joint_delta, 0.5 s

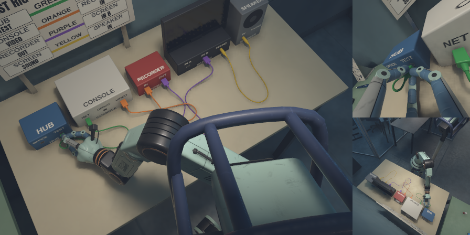R joints -31 46 107 17 -61 149, 600 322 42, 93 28 -21, -8 -40 -91, 5, tips 0 -14 147, 4 2 143, -10 9 147. Torso joints 230. Base. Camera 11 304 1113, 34 -26 -90, -65 -76 -2

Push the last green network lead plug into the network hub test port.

R504506484499513490495t500516491i488493491m518486487 B500500500
